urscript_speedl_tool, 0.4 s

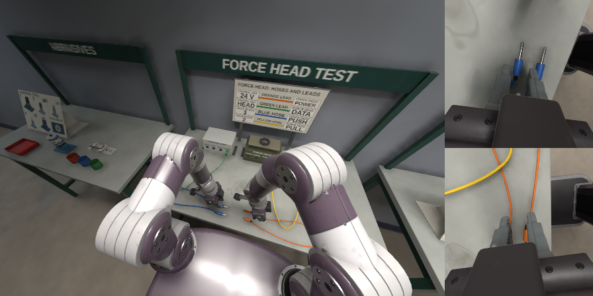R 175 689 231, 28 96 -5, -20 1 -98, 26. L -13 733 307, 30 95 -6, -19 0 -98, 26. Base. Camera 1635, 0 73 68, 100 0 0

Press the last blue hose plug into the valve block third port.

speedl(in_tool([-0.001, -0.001, 0.000, 0.00, 0.00, 0.00]), a=5) # right
rq_move(185) # right
speedl(in_tool([-0.022, -0.001, 0.068, -0.01, 0.11, 0.04]), a=5) # left
rq_move(185) # left
set_base([0.000, 0.000, 0.000])
